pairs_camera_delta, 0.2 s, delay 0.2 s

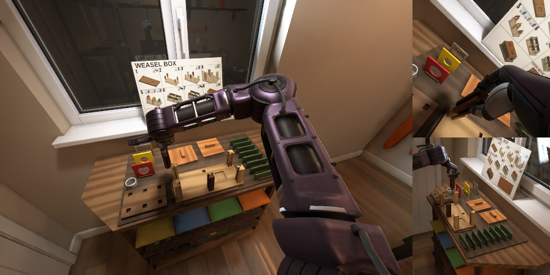R -157 51 536, 0 79 61, -31 -58 75, 19, tips 12 23 105, 20 53 106, 5 55 105, -8 33 51, -18 33 46. Base. Head -27 37. Camera 588, 0 -79 -61

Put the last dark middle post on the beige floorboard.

position x=+91 y=-16 z=+36 rotation rx=-0.1 ry=+0.1 rz=-0.2 grip=-15 thumb thumb_x=+1 thumb_y=+8 thumb_z=-2 index index_x=-1 index_y=-5 index_z=-1 middle middle_x=+0 middle_y=-3 middle_z=-1 ring ring_x=+0 ring_y=+0 ring_z=+0 little little_x=+0 little_y=+1 little_z=-1 | head pan=+0.1 tilt=+0.1
